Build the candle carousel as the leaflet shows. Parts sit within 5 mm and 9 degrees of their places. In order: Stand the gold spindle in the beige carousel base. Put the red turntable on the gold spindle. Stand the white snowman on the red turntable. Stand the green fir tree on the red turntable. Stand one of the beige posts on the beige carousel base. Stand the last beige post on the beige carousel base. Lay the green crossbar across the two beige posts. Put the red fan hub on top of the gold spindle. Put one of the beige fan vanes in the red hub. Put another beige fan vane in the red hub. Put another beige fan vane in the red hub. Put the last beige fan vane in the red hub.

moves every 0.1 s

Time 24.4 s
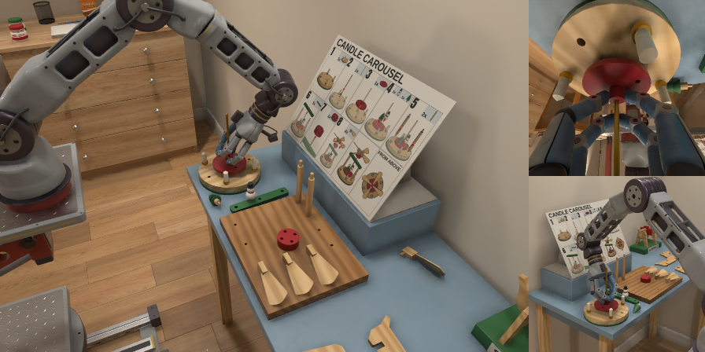C538 R469662483439579495510502401016t518484647i518516647m482506643r482494643e435555469

Rt500508497i500488496m500497499r500503499
Rt500503499i500496499m500499500r500501500
Rt500499500i500501500m500501500r500499500
hold
Rt500499500i500501500m500501500r500499500
Rt500499500m500501500r500499500
Rt500497500i500503500m500503500r500497500
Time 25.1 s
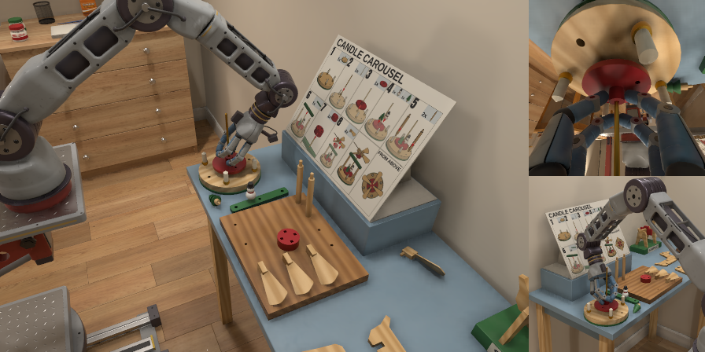C538 R469663483439579495510502401021t518482647i518518647m482508643r482492643e435555469

Rt500494499i500507499m500510501r500490501
Rt500492500i500511500m500515503r500486503
Rt500495500i500507500m500514503r500487503
Ri500503500r500491502
Ri500499500m500505501r500495501
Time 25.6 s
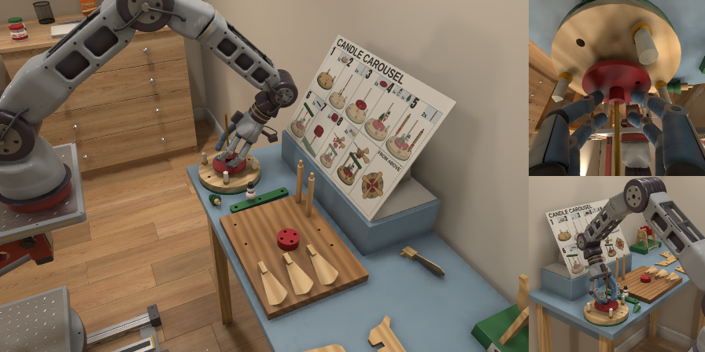C538 R469663483439579495510502401037t518474647i518527646m482524646r482476646e435555469

hold
Rr500498500
R500498500
R499489500r500499500
R499478500500501499500
R497470499500502499500
